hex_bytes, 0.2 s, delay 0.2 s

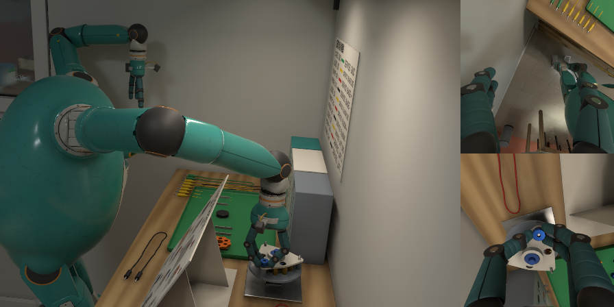R 123 592 1019, 0 100 0, -94 0 34, 12, tips 0 -15 145, 12 15 147, -12 15 146. L -315 392 1760, 0 100 0, 34 0 -94, 126, tips 0 75 145, 12 -74 147, -12 -74 147. Base. Camera 691, 2 31 95, 100 -7 0

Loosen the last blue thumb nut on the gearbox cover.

7F38037FF7FF8012B2FFF800800800800800800800800800800800800800800800000800800800800800800800800800800800800
